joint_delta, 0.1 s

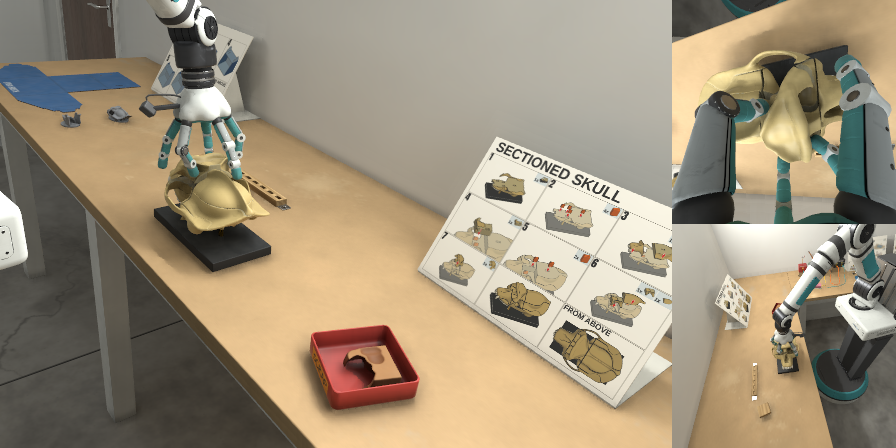R joints -14 28 106 -12 47 7, 571 86 1032, 2 -16 -99, 96 27 -2, 71, tips 0 -42 146, 89 -29 145, 25 35 146, -28 37 146, -89 -29 145. Torso joints 775. Base. Camera -46 -749 1461, 69 56 -46, 67 -74 11

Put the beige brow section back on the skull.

R500507501500494501485t500508498i500500500m493496499r511493498l500500500 B500500500
